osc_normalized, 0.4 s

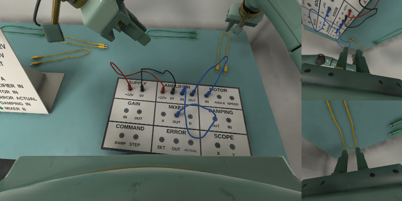R 706 -360 90, 39 -13 -91, 31 95 -1, 22. L 421 19 299, 19 -58 -79, 95 30 1, 21. Base. Head 0 66. Camera 179 0 499, 40 0 -91, 0 -100 0

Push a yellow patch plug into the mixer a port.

[0.000, 0.000, 0.000, 0.000, 0.000, 0.000, 0.61, 0.000, 0.000, 0.000, 0.000, 0.000, 0.000, 0.62, 0.090, -0.019, 0.019, 0.000, 0.000]
